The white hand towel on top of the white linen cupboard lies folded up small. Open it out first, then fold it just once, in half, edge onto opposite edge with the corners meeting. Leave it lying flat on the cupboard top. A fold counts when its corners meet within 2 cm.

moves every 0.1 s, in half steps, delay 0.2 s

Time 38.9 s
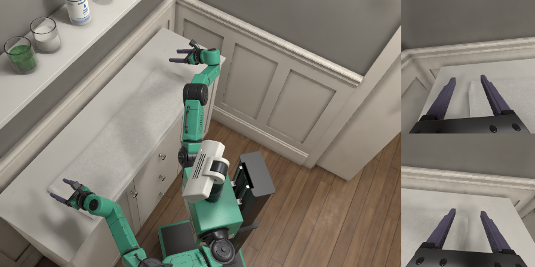C558 R500842576425550543550500587060e525795480 L396842394421542545550500587060e491819311

hold
R503496497
hold
hold
hold
hold
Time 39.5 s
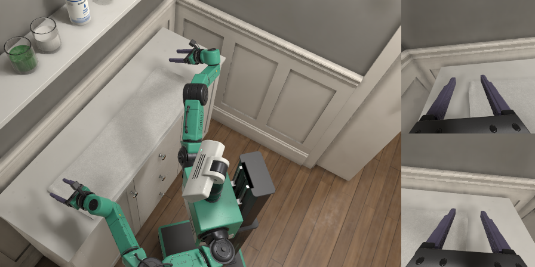C558 R500842576425550543550500587060e525795480 L396842394421542545550500587060e491819310

L504498499
hold
hold
hold
hold
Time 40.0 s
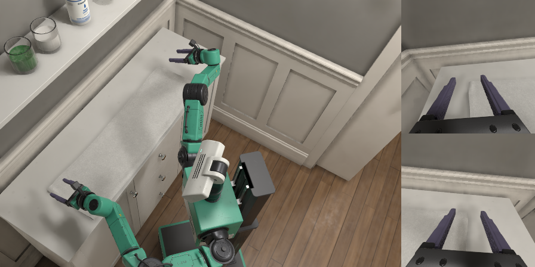C558 R500842576425550543550500587060e525795480 L396842394421542545550500587060e491819310

hold
hold
hold
hold
hold
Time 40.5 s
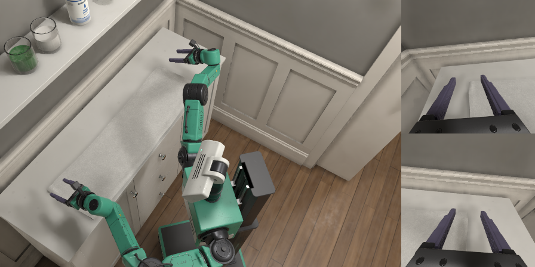C558 R500842576425550543550500587060e525795480 L396842394421542545550500587060e491819310

done
